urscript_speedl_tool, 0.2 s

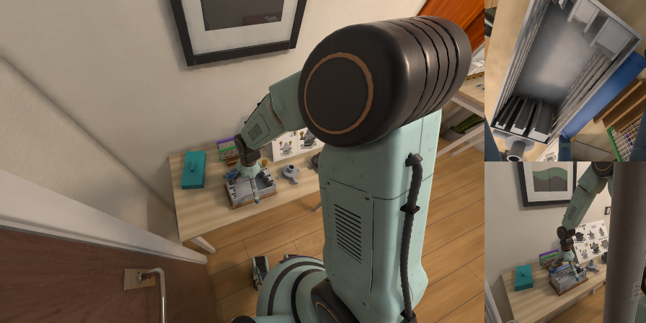R 22 624 328, 0 100 0, -35 0 94, 142, tips 0 -106 132, 85 47 139, -80 45 142. Base. Camera 1523, 0 83 56, 100 0 0

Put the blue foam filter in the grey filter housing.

speedl(in_tool([0.000, 0.000, 0.000, 0.00, 0.00, 0.00]), a=5)
rq_move(0)
set_thumb([0.000, 0.000, 0.000])
set_index([0.000, 0.000, 0.000])
set_middle([0.000, 0.000, 0.000])
set_base([0.000, 0.000, 0.00])
